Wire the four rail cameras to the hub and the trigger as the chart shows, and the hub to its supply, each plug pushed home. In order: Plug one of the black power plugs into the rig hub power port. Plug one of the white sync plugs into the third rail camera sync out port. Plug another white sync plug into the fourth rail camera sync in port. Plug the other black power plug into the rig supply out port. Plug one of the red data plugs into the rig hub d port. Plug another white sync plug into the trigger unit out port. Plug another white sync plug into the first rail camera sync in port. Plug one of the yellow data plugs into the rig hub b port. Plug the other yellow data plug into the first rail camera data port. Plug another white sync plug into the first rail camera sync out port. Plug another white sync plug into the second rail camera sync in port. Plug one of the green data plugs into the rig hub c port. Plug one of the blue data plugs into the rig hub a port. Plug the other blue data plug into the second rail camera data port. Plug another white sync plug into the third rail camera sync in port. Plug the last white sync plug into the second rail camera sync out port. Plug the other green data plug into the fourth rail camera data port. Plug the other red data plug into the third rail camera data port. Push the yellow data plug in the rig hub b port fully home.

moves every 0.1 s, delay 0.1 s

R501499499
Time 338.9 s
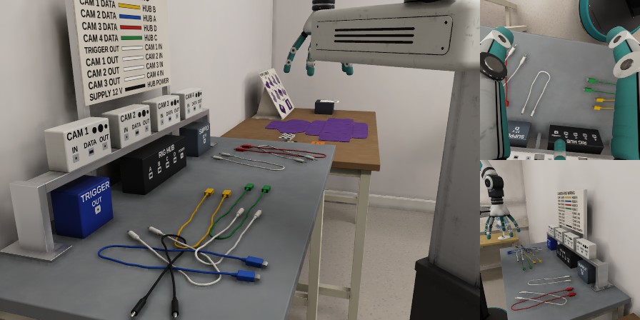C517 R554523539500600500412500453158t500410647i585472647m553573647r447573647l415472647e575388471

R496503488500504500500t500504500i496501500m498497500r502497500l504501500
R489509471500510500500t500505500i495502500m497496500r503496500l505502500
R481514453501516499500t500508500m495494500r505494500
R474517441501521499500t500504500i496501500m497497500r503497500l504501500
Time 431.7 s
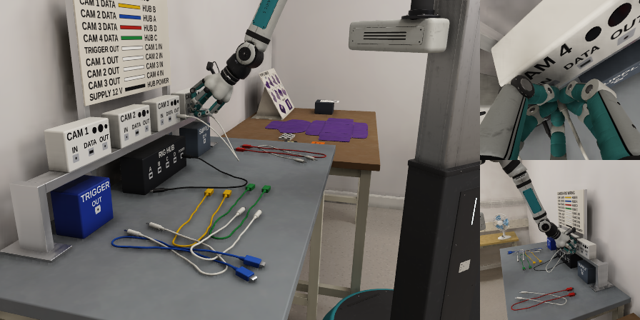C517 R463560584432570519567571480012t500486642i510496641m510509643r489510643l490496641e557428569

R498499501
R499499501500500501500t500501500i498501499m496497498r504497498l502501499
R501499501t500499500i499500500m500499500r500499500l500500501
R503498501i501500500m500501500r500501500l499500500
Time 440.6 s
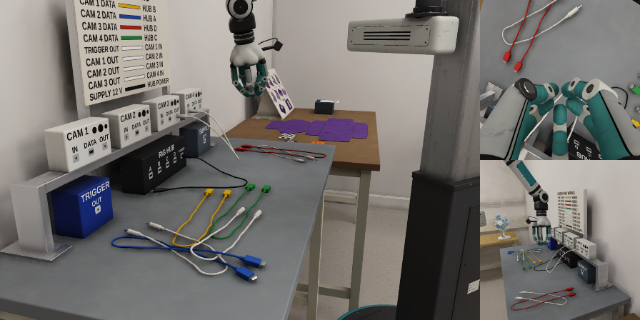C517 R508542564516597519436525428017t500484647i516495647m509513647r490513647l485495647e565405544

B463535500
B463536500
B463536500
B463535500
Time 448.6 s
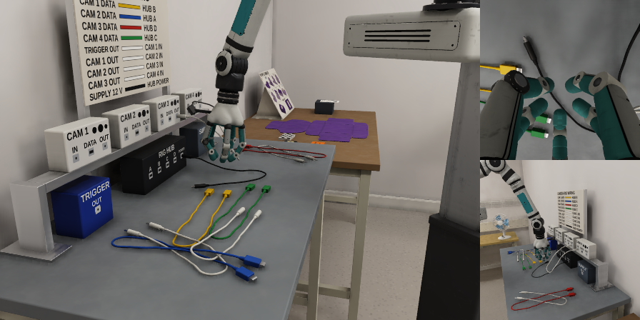C517 R486583528489599493587513547037t500473647i525492646m515521646r485521646l475492646e538432510

hold
hold
R489495491501507499500
R476493482501514498500
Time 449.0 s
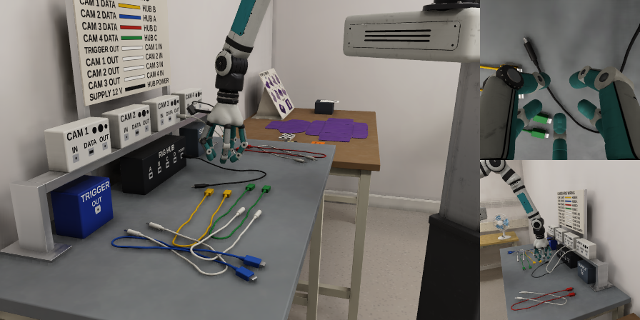C517 R486582528489599493588513546049t500467646i531490646m519526646r481526646l469490646e538432509

R467496474501517497500
R466504472501517497500
R476515480501512498500
R488523492501506499500
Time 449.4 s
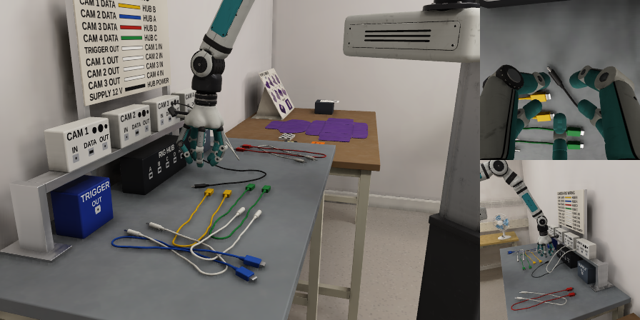C517 R471583518492600497597508524049t500467646i531490646m519526646r481526646l469490646e533435501

R497521499500502500500
R500515500
R501508500
R501504499
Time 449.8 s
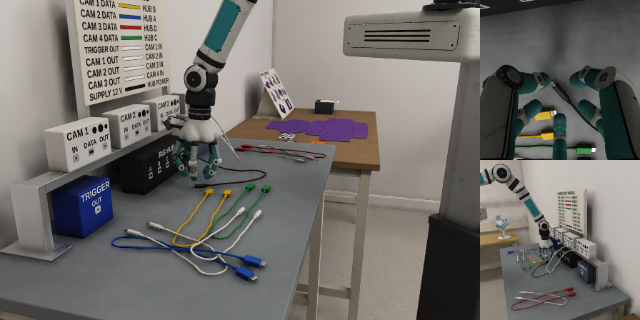C517 R470591517493600498598507521049t500467646i531490646m519526646r481526646l469490646e530444500

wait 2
R501499500
hold
R502500499t500502500i499500500m499499500r501499500l501500500
R505507498500498500500t500505500i496501500m497496500r503497500l504501500
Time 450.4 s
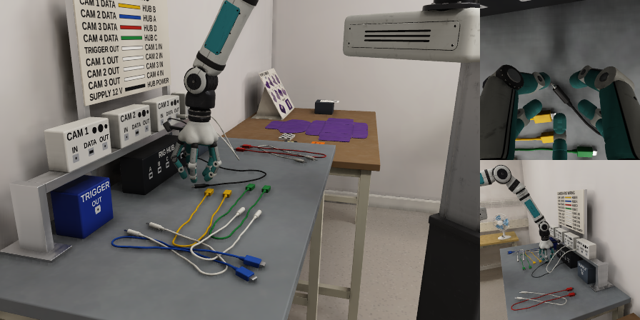C517 R469592517493600498597508521049t500467646i531490646m519526646r481526646l469490646e529446500

R508514497500497500500i494502500m497495500r504495500l506502500
R507512498t500505500i496502500r503497500l504501500
R503506499t500505500i496502500m497496500r503496500l504502500
R501502499t500505500i496501500m497496500r503496500l504502500
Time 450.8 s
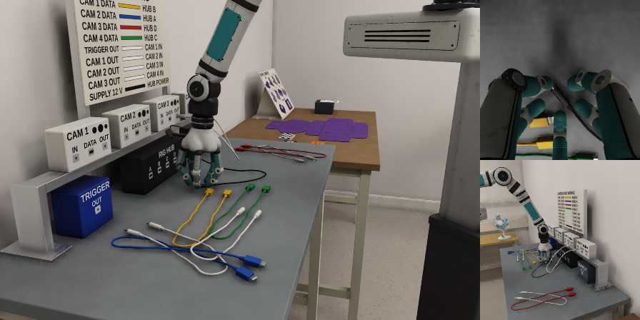C517 R471597516493600498597507524038t500473647i526492646m516522646r484522646l474491646e529448500

R501502499i496501500l504502500
Rt500501499i498500499m499499499r501499499l502500499
R501501500
R500500500t500501500i499500500m499499500r500499500l501500500
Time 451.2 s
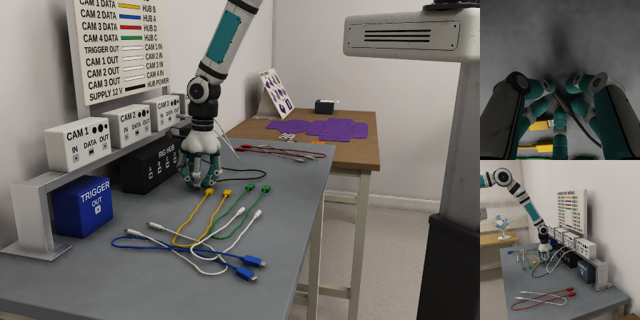C517 R471598516493600498597507524030t500477646i523493646m514519646r487519646l477493646e528450500

hold
hold
hold
hold
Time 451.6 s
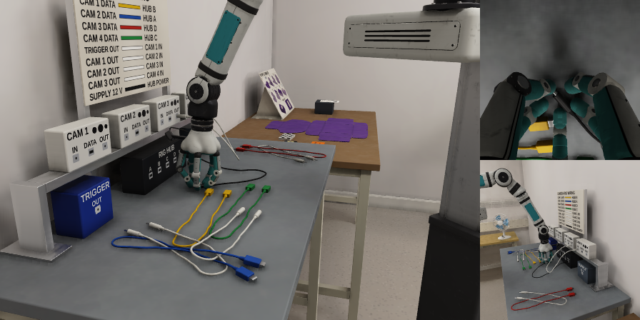C517 R471598516493600498597507523029t500478646i522493646m513518646r487518646l478493646e528450500

R501498499
R502496500
R505495501t500499500m501501500
R509496502
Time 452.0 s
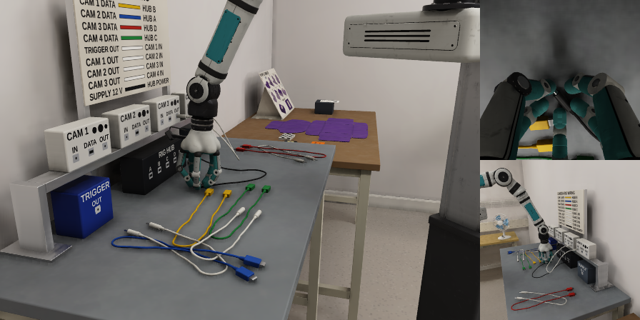C517 R471597516493600498597507524029t500478646i522493646m513518646r487518646l478493646e528450500

R508499501
R503501500500499500500
R501502499
R500502499
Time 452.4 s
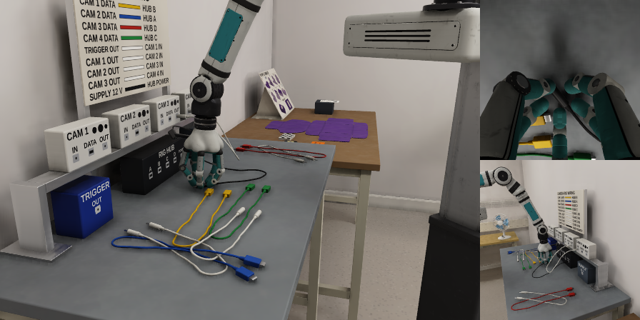C517 R473597517493600498597508524030t500477646i522493646m513519646r487518646l478493646e529448500

R500502499
hold
R501501500
Rt500501501
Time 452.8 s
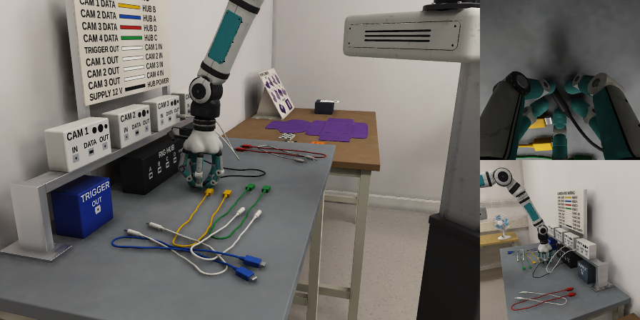C517 R472598517493600498597508524030t500477646i522493646m513519646r487518646l478493646e529449500

Rm500500501r500501501
hold
hold
R502502499
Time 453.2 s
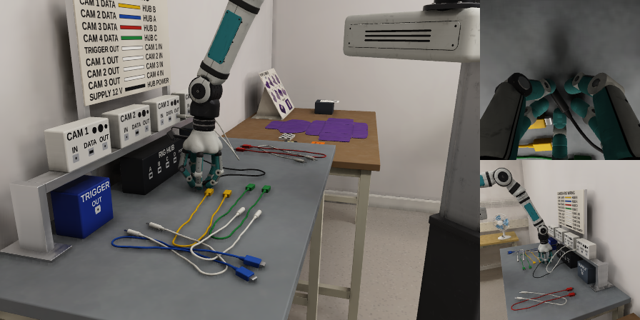C517 R472598517493600498597507524029t500477647i522493646m513519646r487518647l478493646e529449500

Rt500501499i499501500m500498500r501499500l501500500
R501502499t500502499
hold
R500502499
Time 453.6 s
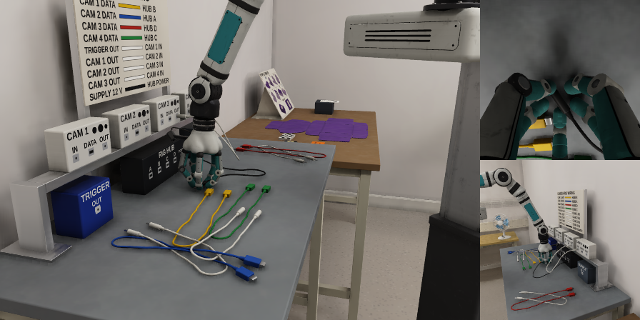C517 R472598517493600498597507524026t500479646i521493646m512517646r488517646l479493646e529450500

R499502499t500501500
hold
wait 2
R500502499500500501500r500499500
R501501499499500503500
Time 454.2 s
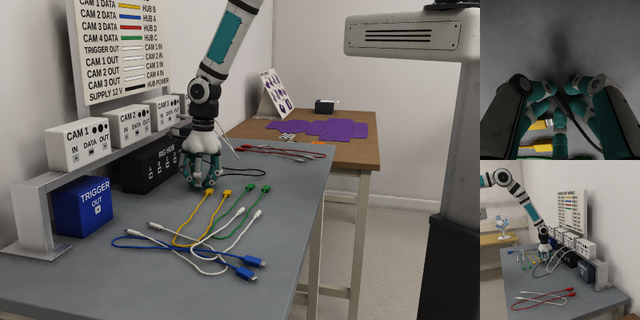C517 R472598516493600498597507524025t500480646i521493646m512517646r488517646l479493646e529450500

R501499499499500506500
R502499500498500508500
R502499500498500509500
R503499500498500508500
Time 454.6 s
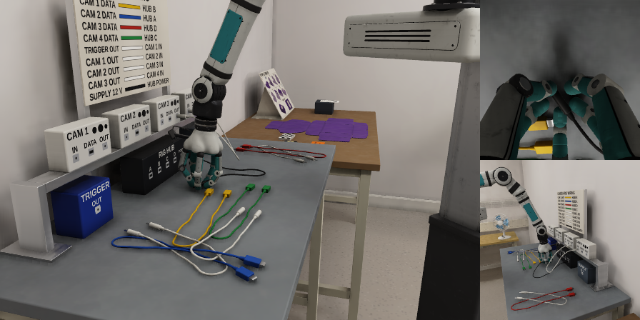C517 R471598516487599496596514524024t500480646i521493646m512516646r488516646l479493646e529448501

R502499500498500507500
R502499500498500506500m500501500
R502499500499500505500
R502499500499500505500
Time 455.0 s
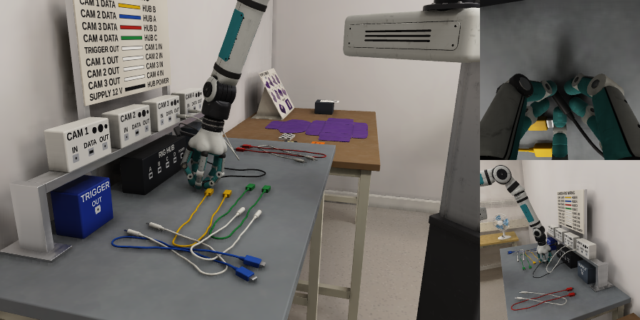C517 R472598516477597493594524524024t500480646i521493646m512516646r488516646l479493646e530446503

R502498500499500505500
R502498500499500505500
R503499500499500505500
R503499500499500505500
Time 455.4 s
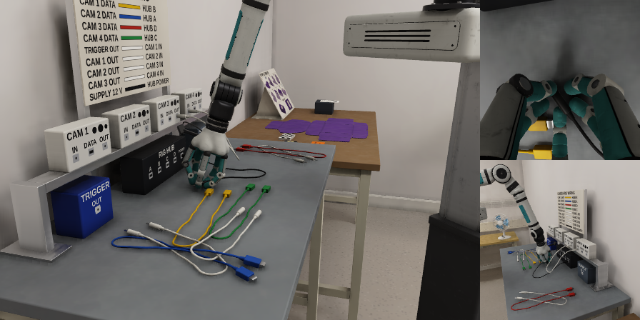C517 R472597516471595492592530523024t500480646i521493646m512516646r488516646l479493646e531446505

R502499500499500505500
R502499500498500505500
R502499500498500506500
R503499500498500507500
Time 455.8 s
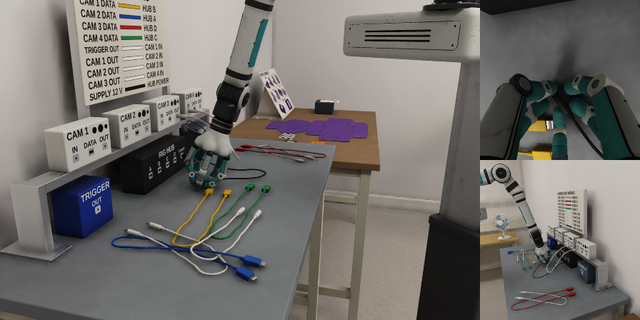C517 R472597516464593490590537522024t500480646i521493646m512516646r488516646l479493646e532445506

R503499500498500509500
R503498500498500510500
R503498500498500510500
R503499500497500514500
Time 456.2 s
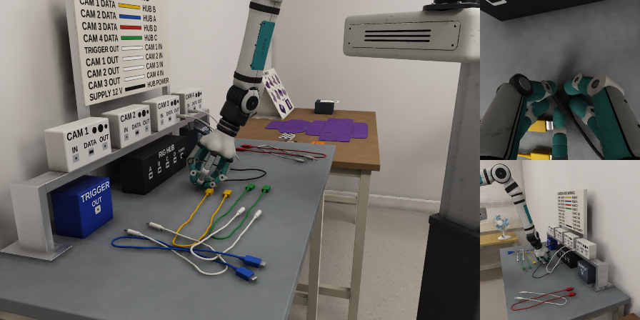C517 R472597517453587487585549521024t500480646i521493646m512516646r488516646l479493646e533446509

R504499501496500516500i499500501m500500501r500501501l501501501
R504498502497500511500t500499500i499500500l501501500
R502499500
Ri499500500m500501501
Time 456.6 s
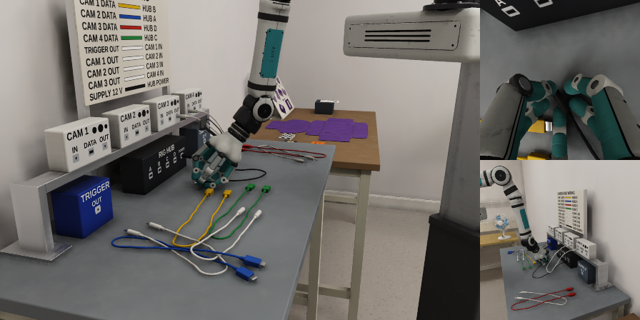C517 R473596517438577484575564518024t500480646i521493647m512516646r488516646l479493647e535450514

hold
hold
Rr499502500
Rt500501500i498501500m498499500r501499500l501500500
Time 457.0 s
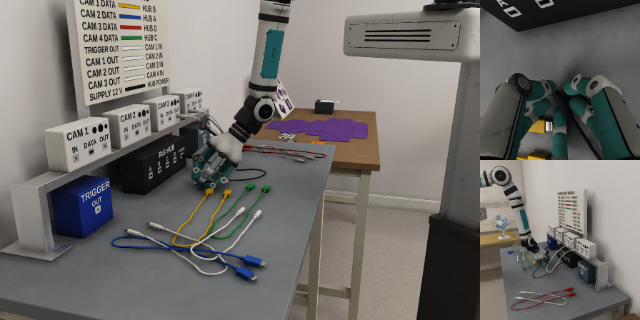C517 R473596517438576484574564518025t500479646i520494647m512516647r488516646l480494646e535450514

R502499500t500504500i496501500m498498500r502498500l504501500
R504498500t500502499i495502498m497497498r503496498l504501498
R504497500t500505498i492503496m495494496r505493496l507502496
R504495500t500503497i493502495m495494495l506502496
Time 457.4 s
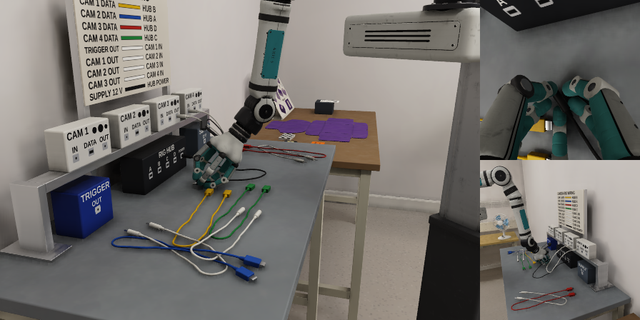C517 R473596517438576484574564518021t500482646i517495647m511514647r489514646l483494646e535450515

R503492500t500504498i494502496m494494496r506494496l506502497
R502490500i497501498
R502489500m495497498
R502489499
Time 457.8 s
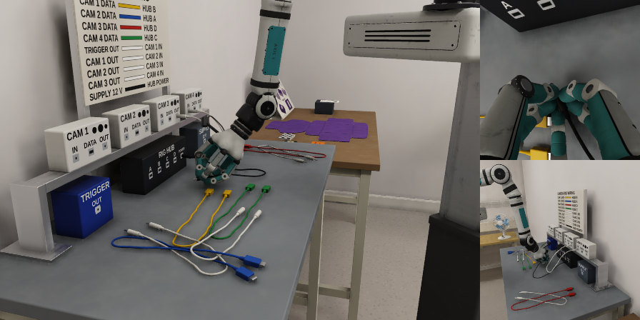C517 R474594517438576484574565518013t500485644i511496643m510510644r490510644l488496643e536447515

R502493499m495497498
hold
R501499500
Rt500501500
